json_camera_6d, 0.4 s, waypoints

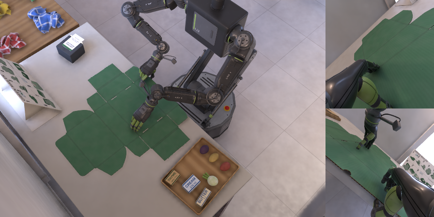R -94 -153 2078, -24 71 66, -58 44 -69, 30, tips 17 15 107, 16 77 107, 6 43 74, -10 40 66, -21 39 59. L -120 65 1936, -2 51 86, 76 -56 34, 96, tips 15 12 123, 21 -106 124, 4 -105 125, -13 -107 122, -28 -104 102. Base. Camera 2506, 1 -50 -87
{"right": {"position": [-0.094, -0.153, 2.078], "rotation": [0.777, 0.549, -0.309, -0.581, 0.435, -0.688], "gripper": 0.030, "thumb": [0.017, 0.015, 0.107], "index": [0.016, 0.077, 0.107], "middle": [0.006, 0.043, 0.074], "ring": [-0.010, 0.040, 0.066], "little": [-0.021, 0.039, 0.059]}, "left": {"position": [-0.120, 0.065, 1.936], "rotation": [-0.655, -0.656, 0.375, 0.756, -0.557, 0.345], "gripper": 0.096, "thumb": [0.015, 0.012, 0.123], "index": [0.021, -0.106, 0.124], "middle": [0.004, -0.105, 0.125], "ring": [-0.013, -0.107, 0.122], "little": [-0.028, -0.104, 0.102]}, "base": [0.000, 0.000, 0.000]}

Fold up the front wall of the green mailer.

{"right": {"position": [-0.103, -0.155, 2.060], "rotation": [0.777, 0.549, -0.309, -0.581, 0.434, -0.689], "gripper": 0.028, "thumb": [0.015, 0.017, 0.106], "index": [0.016, 0.077, 0.107], "middle": [0.006, 0.043, 0.074], "ring": [-0.010, 0.041, 0.066], "little": [-0.021, 0.039, 0.059]}, "left": {"position": [-0.118, 0.067, 1.940], "rotation": [-0.656, -0.655, 0.376, 0.755, -0.565, 0.333], "gripper": 0.096, "thumb": [0.015, 0.013, 0.123], "index": [0.021, -0.106, 0.124], "middle": [0.004, -0.099, 0.127], "ring": [-0.013, -0.107, 0.122], "little": [-0.028, -0.104, 0.102]}, "base": [0.000, 0.000, 0.000]}
